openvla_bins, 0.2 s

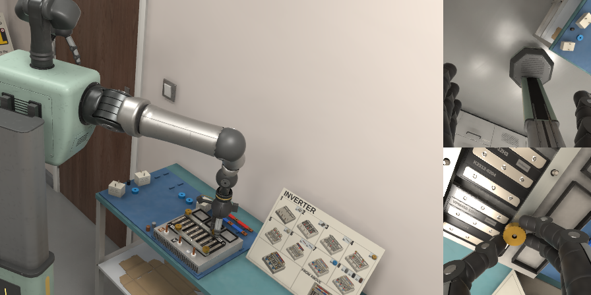R -14 307 1811, -14 87 48, 14 -46 87, 18, tips 0 -21 145, 23 11 147, 0 15 147, -23 102 129. L -614 -350 1864, -14 86 49, 94 28 -22, 126, tips 0 76 145, 23 -74 147, 0 -74 147, -23 -74 147. Base. Camera 1239, 14 -86 -49

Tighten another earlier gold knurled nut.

128 129 127 124 151 141 34 128 129 128 128 129 127 128 126 127 128 128 128 128 128 128 128 128 128 255 128 128 128 128 128 128 128 128 128 128 128 128 128 128 128
